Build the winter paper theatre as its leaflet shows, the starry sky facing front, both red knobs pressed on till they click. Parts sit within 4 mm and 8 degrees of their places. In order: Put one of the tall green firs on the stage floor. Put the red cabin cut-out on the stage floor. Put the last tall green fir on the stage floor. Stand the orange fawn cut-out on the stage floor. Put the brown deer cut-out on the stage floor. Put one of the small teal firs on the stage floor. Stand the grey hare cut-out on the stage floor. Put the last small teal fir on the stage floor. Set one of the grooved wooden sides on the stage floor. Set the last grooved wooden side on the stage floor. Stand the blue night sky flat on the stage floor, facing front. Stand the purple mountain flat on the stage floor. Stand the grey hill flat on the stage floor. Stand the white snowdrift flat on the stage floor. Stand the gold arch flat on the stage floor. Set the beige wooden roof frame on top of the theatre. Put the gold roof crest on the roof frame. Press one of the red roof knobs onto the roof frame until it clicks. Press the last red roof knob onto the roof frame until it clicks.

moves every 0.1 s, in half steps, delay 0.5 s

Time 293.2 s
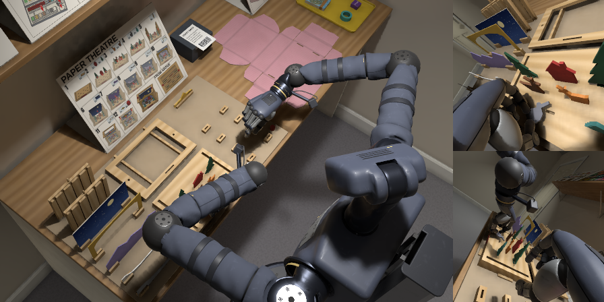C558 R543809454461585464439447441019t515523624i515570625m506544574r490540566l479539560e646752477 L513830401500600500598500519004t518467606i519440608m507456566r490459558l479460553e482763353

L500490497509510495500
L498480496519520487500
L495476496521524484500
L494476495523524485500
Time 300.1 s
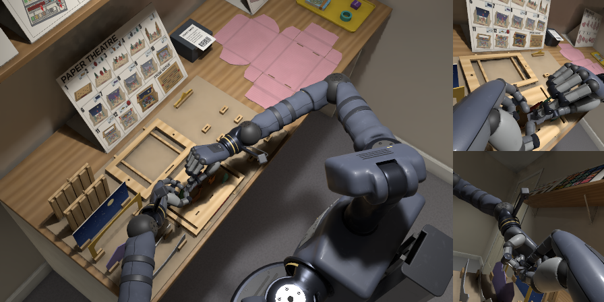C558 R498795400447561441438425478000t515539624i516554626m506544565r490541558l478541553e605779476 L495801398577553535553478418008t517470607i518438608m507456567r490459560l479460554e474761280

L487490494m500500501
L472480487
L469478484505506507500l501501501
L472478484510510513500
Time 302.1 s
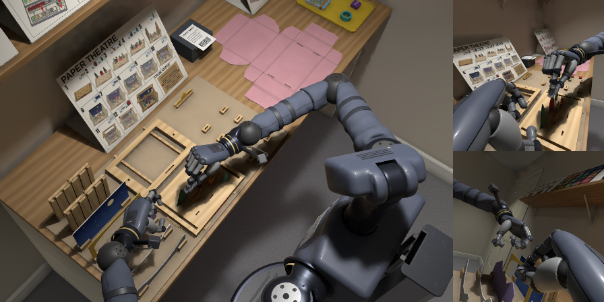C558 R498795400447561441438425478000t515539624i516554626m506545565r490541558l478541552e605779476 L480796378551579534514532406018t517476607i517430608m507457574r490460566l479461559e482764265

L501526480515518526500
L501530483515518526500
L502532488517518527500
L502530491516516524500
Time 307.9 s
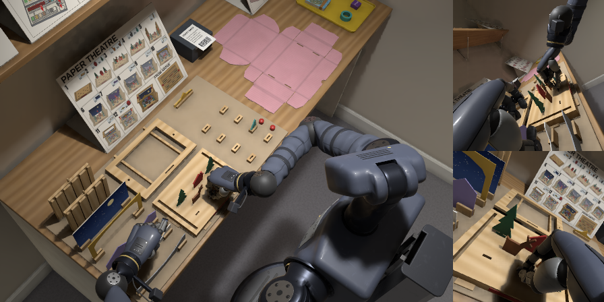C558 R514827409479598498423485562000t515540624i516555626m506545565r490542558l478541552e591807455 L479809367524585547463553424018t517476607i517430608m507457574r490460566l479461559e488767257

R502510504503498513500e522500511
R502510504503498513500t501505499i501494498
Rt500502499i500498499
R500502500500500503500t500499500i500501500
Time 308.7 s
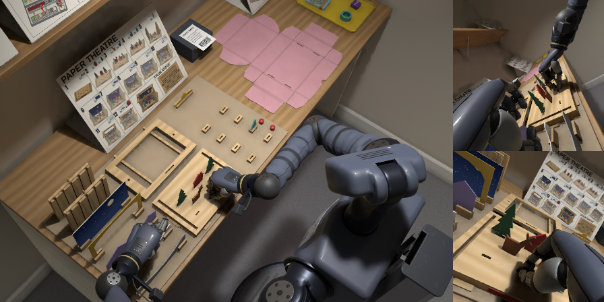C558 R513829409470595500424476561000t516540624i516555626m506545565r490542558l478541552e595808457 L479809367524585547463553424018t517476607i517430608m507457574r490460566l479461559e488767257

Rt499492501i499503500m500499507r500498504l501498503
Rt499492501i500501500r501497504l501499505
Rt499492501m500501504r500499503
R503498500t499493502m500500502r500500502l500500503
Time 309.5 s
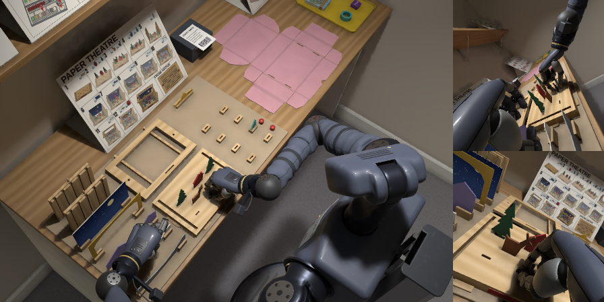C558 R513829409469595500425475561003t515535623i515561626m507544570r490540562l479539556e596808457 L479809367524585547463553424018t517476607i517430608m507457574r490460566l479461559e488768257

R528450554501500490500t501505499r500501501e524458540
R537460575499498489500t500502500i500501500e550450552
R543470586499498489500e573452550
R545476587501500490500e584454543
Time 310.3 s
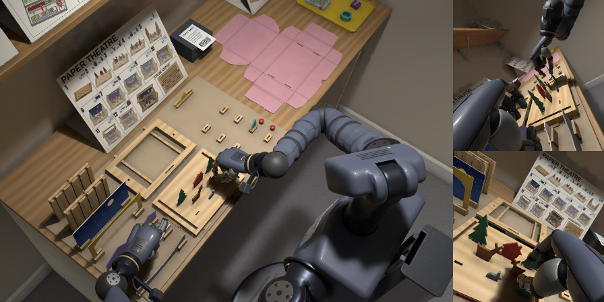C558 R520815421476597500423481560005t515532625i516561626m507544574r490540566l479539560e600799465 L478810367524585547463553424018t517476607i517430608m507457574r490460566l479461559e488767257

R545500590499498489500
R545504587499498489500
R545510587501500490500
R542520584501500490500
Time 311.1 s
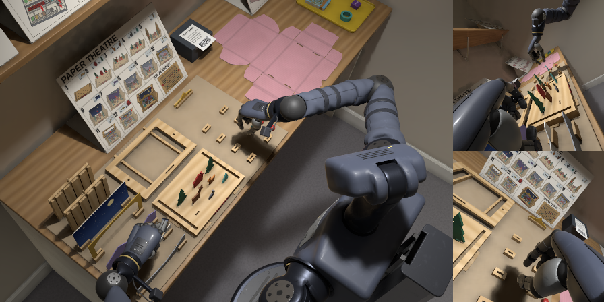C558 R540811460491600499420493559006t515532625i516561626m507544574r490540566l479539560e638778476 L479809367524585547463553424018t517476607i517430608m507457574r490460566l479461559e488768257

R500500500500500500500
hold
hold
R500516500
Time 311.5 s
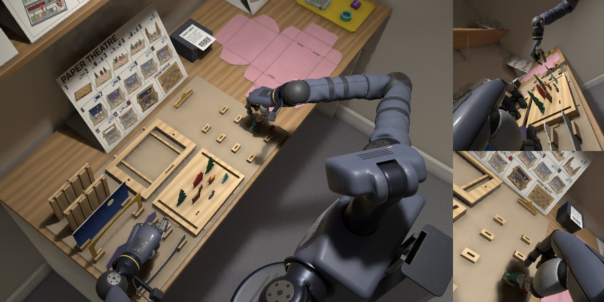C558 R547817475499600500419499559006t515532625i516561626m507544574r490540566l479539560e648773474 L479809367524585547463553424018t517476607i517430608m507457574r490460566l479461559e488768257

R500530497
R500536497
R500532500
R500520500
hold
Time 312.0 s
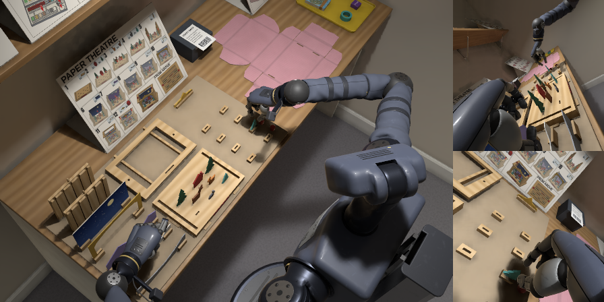C558 R548818476500600500419500559006t515532625i516561626m507544574r490540566l479539560e648773474 L479809367524585547463553424018t517476607i517430608m507457574r490460566l479461559e488768257

hold
Rt500506500i500495500
Rt500507500i500494500
Rt500507499i501493499
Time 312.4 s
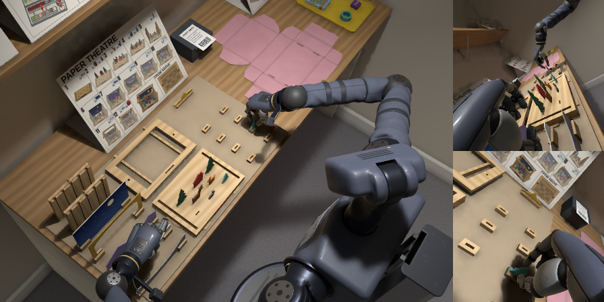C558 R548825476500600500419500559006t515532625i516561626m507544574r490540566l479539560e648775473 L479809367524585547463553424018t517476607i517430608m507457574r490460566l479461559e488768257

Rt500507499i501493499
Rt500504499i500497499
R500492500t501508498i501494498m500500498r500500498l500500498
R500484500t501509497i501493497m500500497r500500497
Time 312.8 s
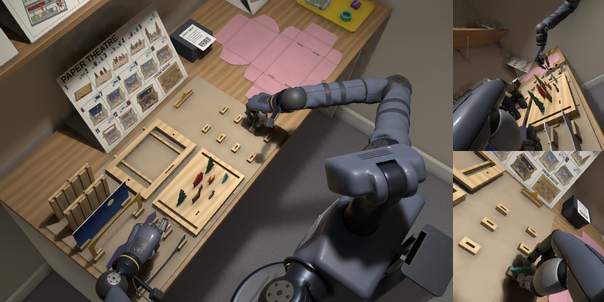C558 R548826476500600500419500559002t515535625i516559626m507544574r490540566l479539560e648775473 L479809367524585547463553424018t517476607i517430608m507457574r490460566l479461559e488768257

R500482500i501492497m500500497r500500497l501500497
R498482496m500500497r500500497
R489472478504502501500m500500497r500500497l501501498
R477462455509504505500m500500497r500500497l500500498
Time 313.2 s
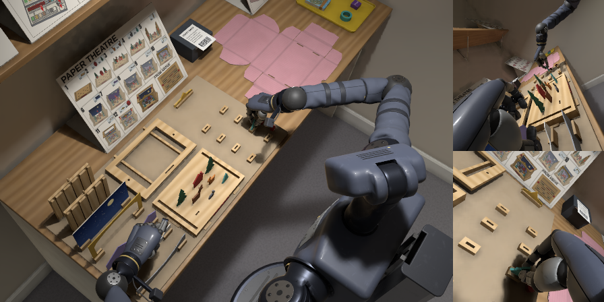C558 R548826476500600500419500559000t515539625i516555626m507544574r490540566l479539560e648775473 L479809367524585547463553424018t517476607i517430608m507457574r490460566l479461559e488768257

R465460432512504507500e447522511
R457460417513502506500m500500497r500501498l500500498
R454464412513502506500
R453468409512504507500m500500497r500501498l500501498
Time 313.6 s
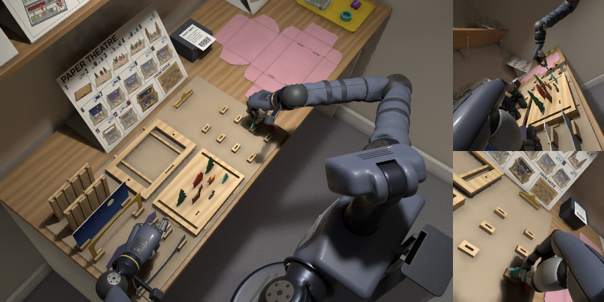C558 R547822475499600501420499560000t515540624i516555625m507544570r490540562l479539557e648774473 L479809367524585547463553424018t517476607i517430608m507457574r490460566l479461559e488768257

R453472409512504507500
R452474408513502506500e365532481
R452476408513502506500r499501499l500501499e361522470
R452480408512502507500e363498464
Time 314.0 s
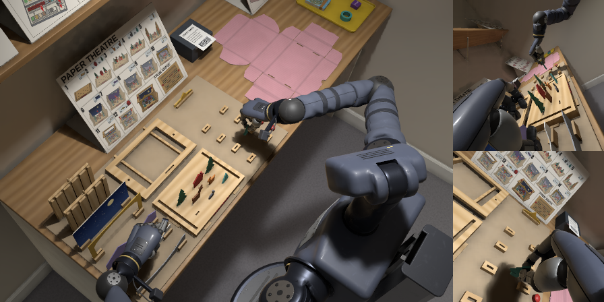C558 R539813460495599510421490561000t515540624i516555625m507544567r490541559l479540554e637779475 L479809367524585547463553424018t517476607i517430608m507457574r490460566l479461559e488767257

R458486419509502505500e380430488
R467490433507502504500e393378497
R472492443507502504500e403372485
R464494431509502505500e392374454
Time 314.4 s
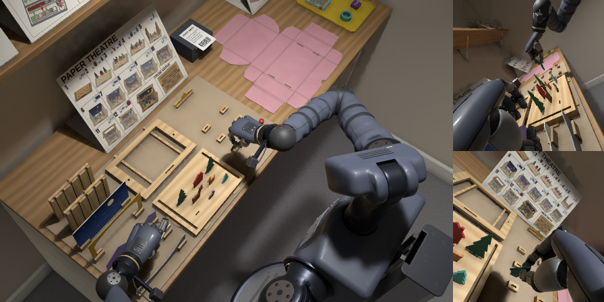C558 R529806440489597520424479561000t515541624i516555625m507544565r490541558l478541553e609789473 L479809367524585547463553424018t517476607i517430608m507457574r490460566l479461559e488767257

R455496416511504506500e380378419 Le501500498
R452504408512504505500e387400395
R453514406512502505500e402434380
R458534413512502507500e420470381
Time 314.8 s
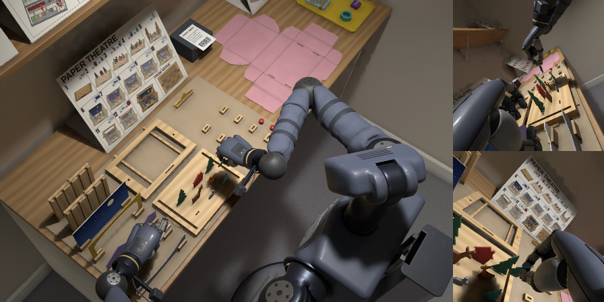C558 R520804423485595527426471561000t515541624i516555625m507544565r490542557l478542552e582776469 L479810367524585547463553424018t517476607i517430608m507457574r490460566l479461559e488767257

R465556427511502509500e436504387 Le498492499
R476566451509502508500e457528414
R488564477507502504500
R498542493503500503500
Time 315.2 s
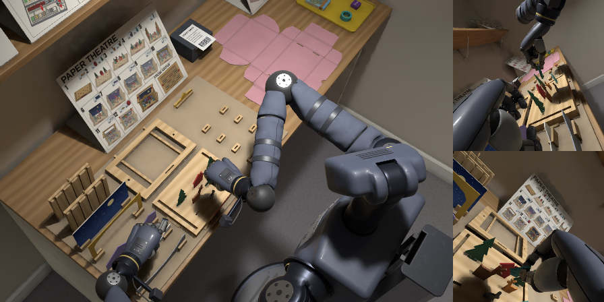C558 R510804405482591536429462559000t515541624i516555625m507544565r490542557l478542552e557751452 L478809367524585547463553424018t517476607i517430608m507457574r490460566l479461559e488768257

R503516500
hold
hold
R505508497
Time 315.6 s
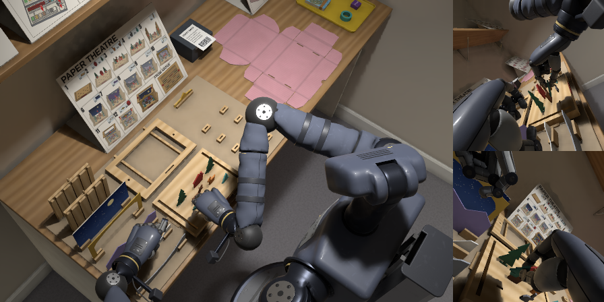C558 R503816392478587545433453557000t515541624i516555625m507544565r490542557l478542552e543750428 L478809367524585547463553424018t517476607i517430608m507457574r490460566l479461559e488766258

R509514495
R511512493500498497500e498502490 Le500502500
R509506495e498494493
R505502497498500499500
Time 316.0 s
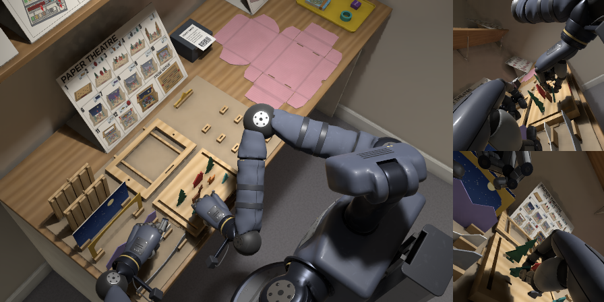C558 R503820392477586545433452557000t515541624i516555625m507544565r490542557l478542552e542754426 L479809367524585547463553424018t517476607i517430608m507457574r490460566l479461559e488766258

R500500497497502497500
R494498501493500489500e504510517
R490498502487500484500e515526538
R492498509477498486500e523528553
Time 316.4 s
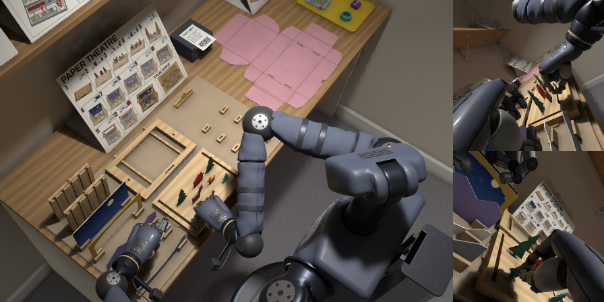C558 R505822390478587545432453556000t515541624i516555625m507544565r490542557l478542552e542755425 L479810367524585547463553424018t517476607i517430608m507457574r490460566l479461559e488766258

R496500515472496490500e533528569
R497498516474494494500e536532563
R498500514476496498500e530508551
R500500513477496499500
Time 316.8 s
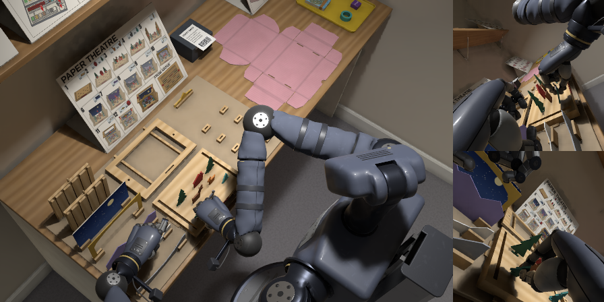C558 R505822390483589541430459558000t515541624i516555625m507544565r490542557l478542552e542755426 L479809367524585547463553424018t517476607i517430608m507457574r490460566l479461559e488767257

R501500511480498499500
R502502507
hold
hold
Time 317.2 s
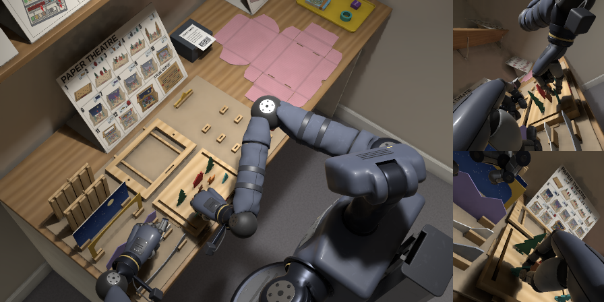C558 R504822392488597523426476562000t515541624i516555625m507544565r490542557l478542552e548762439 L479809367524585547463553424018t517476607i517430608m507457574r490460566l479461559e488767257

hold
Lt500501501i500499502m500500501
Lt501505508i499492510m499499511r500501505l500501501
Lt502518516i501479516m498488532r499499524l501502514
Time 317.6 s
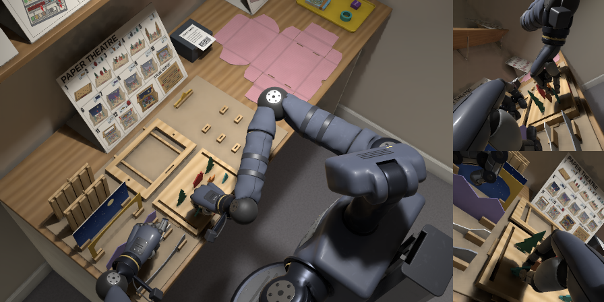C558 R504822393489599512425484564000t515541624i516555625m507544565r490542557l478542552e553762446 L479809367524585547463553424018t517476607i517430608m507457574r490460566l479461559e488767257

Lt499528515i502474513m498459546r497474550l499490538
Lt500528507i504479505m499446536r497444548l493458546
Lt498518501i504490501m500457516r499444527l491438527
Lt498508499i503494500m500475502r500465505l494449503
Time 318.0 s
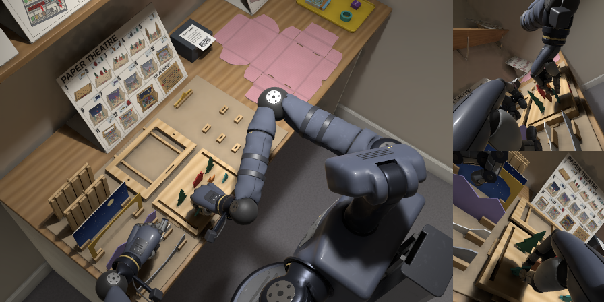C558 R504822393489599512425483564000t515541624i516555625m507544565r490542557l478542552e553762446 L479809367524585547463553424019t517477607i517429610m506457575r490460566l479461559e488767258

Li501496499m500488499r501484498l500479495
Lr500490498l501491495
Lm500498500
R499502502497498500500
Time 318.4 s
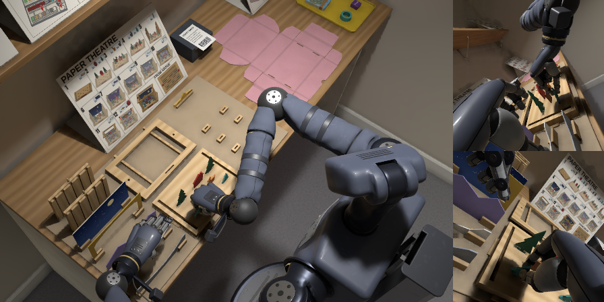C558 R504822393489599512425483564000t515541624i516555625m507544565r490542557l478542552e553762446 L479809367524585547463553424088t518508624i519399625m504411625r487421622l475435608e488767258

R499504504494498501500
R498508506494500501500
R496510507494500501500
R498510506494500501500
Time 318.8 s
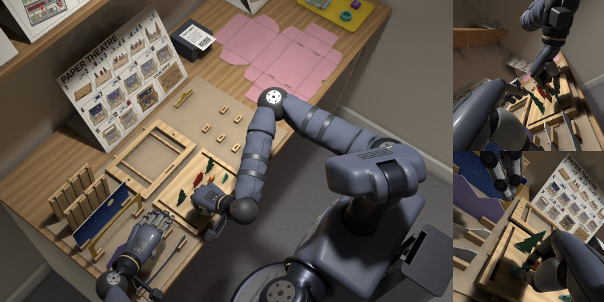C558 R504822393489599512425483564000t515541624i516555625m507544565r490542557l478542552e553762446 L479809367524585547463553424096t516512623i521395625m504394625r488395622l472398603e488767258

R496508505494500501500
R496504505494500501500t501503499i501496499
Rt501500500i500499500
R500502500t500499500i500501500
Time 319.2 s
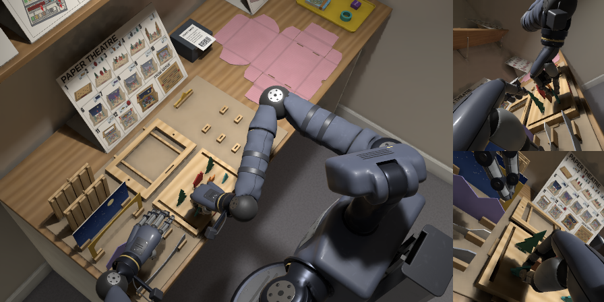C558 R504823394488599509424485564000t515541624i516555625m507544565r490542557l478542552e554762448 L479809367524585547463553424096t515512623i521395625m504394625r488393621l472396602e488766258

Rt500497500i500503500
R500502500t500496500i499504500
Rt500494500i499505500m500500502r500500502l500500502
Ri499502500m500501504r500500504l500499504
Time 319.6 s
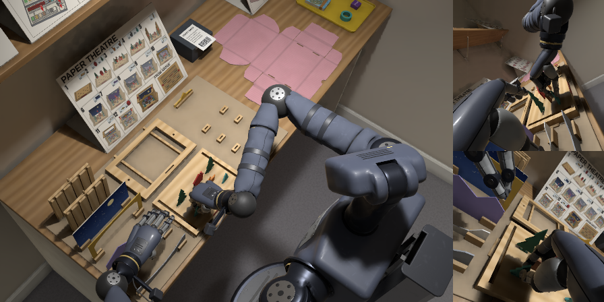C558 R503824395488599505424488564000t515540624i516555626m507544565r490542557l478542552e556763450 L479809367524585547463553424096t515512623i521395625m504394625r488393621l472396602e488767258

Ri500501500m500500504r500499503
Rm499500504r501497504l501498503
Rr500498504l501499503
R501490498m500500502r500499503l501499503 L495492503497494500500t500492501i500509501m500508500r500509500l500506503
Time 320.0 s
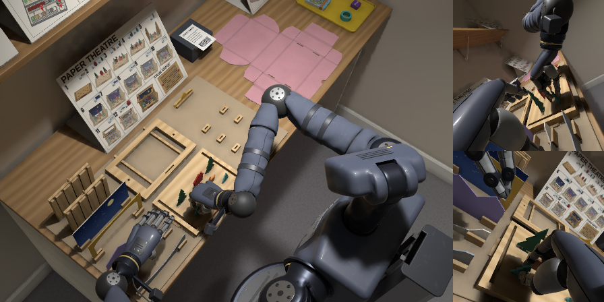C558 R503825395488599505424488564000t515537625i516559626m507544565r490542557l478542552e556764450 L479809367524585547463553424096t515512623i521395625m504394625r488393621l472396602e488767257

R503472500m500500502r500500502 L484480510490480499500t500488501i500512501m500512500r500513500l500508505
R502450507502494501500m500500502e507466511 L474474515488470498500t500485501i500512500m500512500r500512500
R499434520502484504500m500500502r500501501l500500501e524448533 L468474520487468497500t499487500i500510500m500512500r500512500l501511504
R505430538502474507500r500501501e552448553 L460476524487468497500t499487500i500511500m500512500r500512500l501507503e496496502
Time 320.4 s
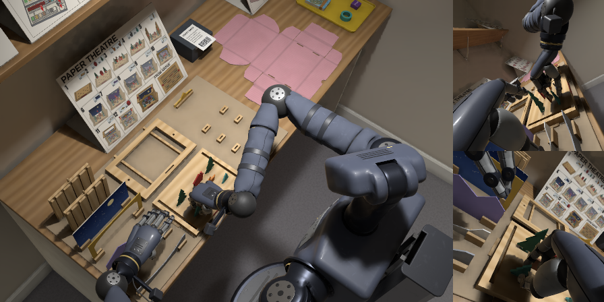C558 R503824395488599505424488564005t515533624i516561626m506544570r490540562l478540557e556764450 L479809367524585547463553424096t515512623i521395625m504394625r488393621l472396602e488767257

R521436559502468510500m500500501e584454575 L457478527487468497500t500487500i500511500m500512500r500512500l500509502e488492514
R537448575502466510500t500492500i499508500m500499501e611464582 L457480527487468497500t500488500i500511500m500512500r500512500l500514501
R550466581502466510500t500491500i499509500e637478585 L457480527488468498500t500490500i500512500m500512500r500512500
R560480581502468510500e653492573 L456480528488468498500t500491500i500511500m500512500r500510500l500510499
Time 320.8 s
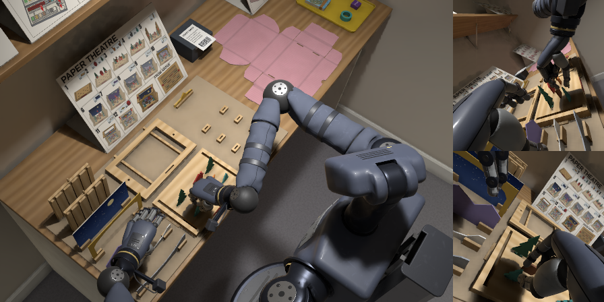C558 R503817396487599505422487561005t515533625i516561626m506544572r490539565l479539559e557760452 L474806369518588545476548415075t516498624i521409625m504407625r488407621l472404606e488765257

R564490579502468510500e667498559 L454482527487468497500t500497500i500506500m500505500r500505500l500503500
R567500579501468508500e681510539 L453484526487466497500t500498500i500503500m500504500r500503500l500505500
R569504576501468508500e683514517 L451484527487466497500i500502500m500501500l500504500e478490536
R571508574501468508500e680514496 L453486528487468497500t500495499i500504499m500503499
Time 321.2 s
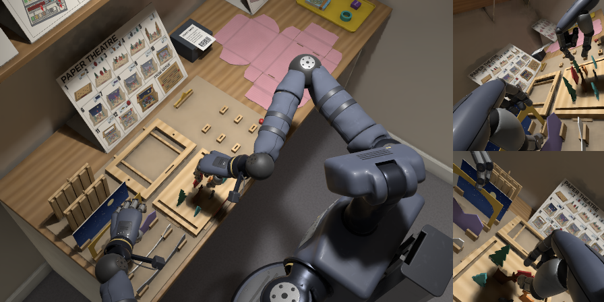C558 R508804410479598503411480541010t515529625i515565626m506544574r490540566l479539560e574750467 L464801375510592539499539408045t515482624i521423626m504423625r488423622l473420610e485763260

R574510574504468508500e668510476 L453482528488468498500t500498500i500501500m500501500
R567512563502472507500e637506466 L457490524488470498500t500499500i500499500
R551510548501478506500e597500468 L466492519491478498500m500499500
R539508538501482506500e566504471 L473496514491482498500
